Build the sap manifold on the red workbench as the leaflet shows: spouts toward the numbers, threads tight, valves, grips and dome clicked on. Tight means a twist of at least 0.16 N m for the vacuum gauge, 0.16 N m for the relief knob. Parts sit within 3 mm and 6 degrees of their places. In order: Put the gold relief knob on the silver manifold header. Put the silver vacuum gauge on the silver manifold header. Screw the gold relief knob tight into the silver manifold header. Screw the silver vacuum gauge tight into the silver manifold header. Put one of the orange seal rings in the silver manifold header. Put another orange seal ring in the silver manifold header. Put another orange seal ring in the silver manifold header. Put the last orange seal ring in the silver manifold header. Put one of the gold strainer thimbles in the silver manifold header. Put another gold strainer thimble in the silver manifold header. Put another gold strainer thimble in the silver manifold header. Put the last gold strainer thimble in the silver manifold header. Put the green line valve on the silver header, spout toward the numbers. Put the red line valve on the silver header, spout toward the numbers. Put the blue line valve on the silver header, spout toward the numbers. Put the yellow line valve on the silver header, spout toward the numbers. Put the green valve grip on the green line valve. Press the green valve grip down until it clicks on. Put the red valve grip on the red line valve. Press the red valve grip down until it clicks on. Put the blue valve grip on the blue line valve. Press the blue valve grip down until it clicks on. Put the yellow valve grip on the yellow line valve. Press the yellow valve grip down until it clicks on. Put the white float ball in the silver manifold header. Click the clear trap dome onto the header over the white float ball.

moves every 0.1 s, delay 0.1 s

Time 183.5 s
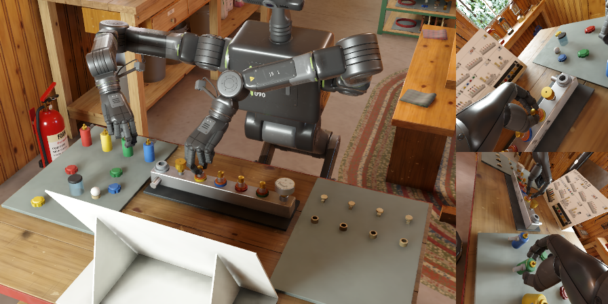C534 R426708578501600500546499411024t515526624i524565625m506566626r490540566l478539559e406670675 L481701535500600499571501570009t515465625i523442625m505442625r490457555l478458551e574630545

Rt500498500i500499500m500499499 Lt500501499i500497500m500497500
R501499500t500507498i499497499m499495498r500500499 Lt500505499i500494500m500494500r500501501l500500501
Rt501516495i499493498m499491496r500500497l501501498 Lt500510499i500490500m500489500r500502504l500501504
Rt502524493i499490497m499488496 Lt500508500i500493500m501493500l501503504
Rt502522493i499490497r500500497l501501497 Lr500502506l500501504
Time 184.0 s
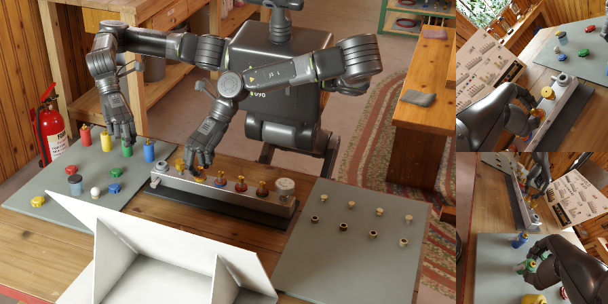C534 R426709578501600500546499411022t515527624i523564625m506564625r490540564l479539558e406669675 L481701535500600499571501570025t515472624i523433625m505433625r490458558l478459553e574630545

Rt502522493i498489497m500488496r500500497 Lr500500504
Rm500487495r500500497l500500498 Lr500500504l500500502
Rt501522493r500500497l500500498 Lr500500502
Rm500488495r500500497l500500498 Lr500500502l500500502
L502498501r500500502l500500502
